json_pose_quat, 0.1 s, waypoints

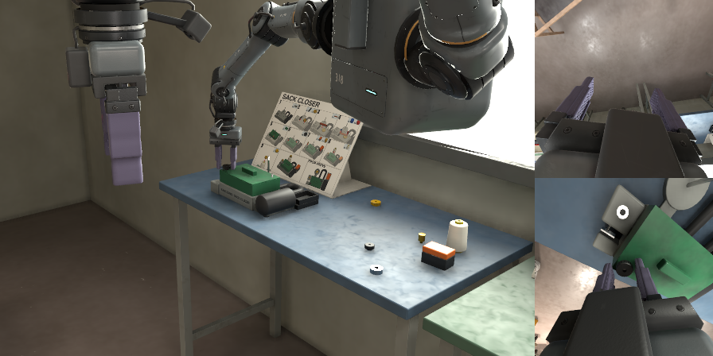R 130 -820 928, 0 0 -100, -90 43 0, 36. L 541 374 1353, 0 0 -100, 0 -100 0, 94. Base. Camera 587 1011 1550, -29 -90 -33, -95 31 1
{"right": {"position": [0.130, -0.820, 0.928], "rotation": [0.000, -0.532, 0.846, -0.002], "gripper": 0.036}, "left": {"position": [0.541, 0.374, 1.353], "rotation": [0.000, 1.000, 0.000, 0.000], "gripper": 0.094}, "base": [0.000, 0.000, 0.000]}

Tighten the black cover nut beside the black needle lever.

{"right": {"rotation": [0.000, -0.530, 0.848, -0.001], "gripper": 0.000}, "left": {"position": [0.540, 0.374, 1.353]}, "base": [0.000, 0.000, -0.001]}
